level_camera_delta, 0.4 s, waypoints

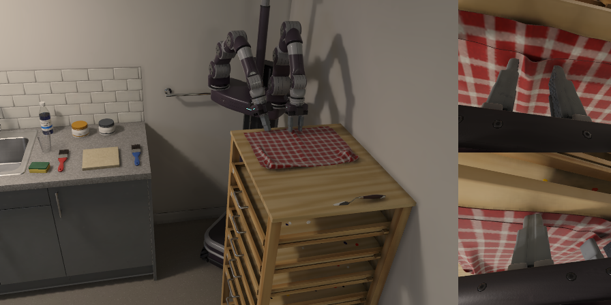R 230 936 1759, 32 86 -40, 77 1 64, 0. L 360 928 1752, 4 98 -18, 97 0 23, 39. Camera 1334, 3 52 85, 100 -5 0

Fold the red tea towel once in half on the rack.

R499501500500500500501 L499503501500500501500
